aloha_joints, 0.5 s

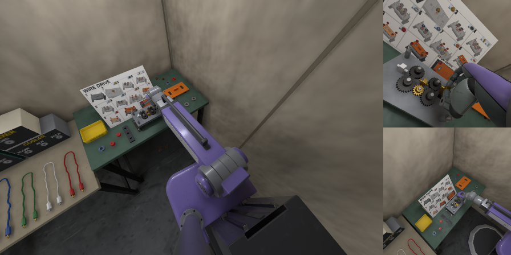R joints -9 85 38 -1 -48 2, 669 109 118, 0 1 -100, 99 12 0, 0, tips 17 36 104, 19 58 104, 7 33 70, -8 28 64, -17 31 56. Torso joints 713. Base. Camera 16 140 826, 45 -23 -86, -46 -89 0
[-0.152, 1.486, 0.038, -0.014, -0.838, 0.042, 0.00, 0.017, 0.036, 0.104, 0.019, 0.058, 0.104, 0.007, 0.033, 0.070, -0.008, 0.028, 0.064, -0.017, 0.031, 0.056, 0.713, 0.000, 0.000, 0.000]

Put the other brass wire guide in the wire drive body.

[-0.130, 1.453, 0.039, -0.006, -0.806, 0.016, 0.00, 0.018, 0.041, 0.101, 0.020, 0.051, 0.100, 0.007, 0.032, 0.071, -0.008, 0.028, 0.063, -0.017, 0.031, 0.057, 0.713, 0.000, 0.000, 0.000]
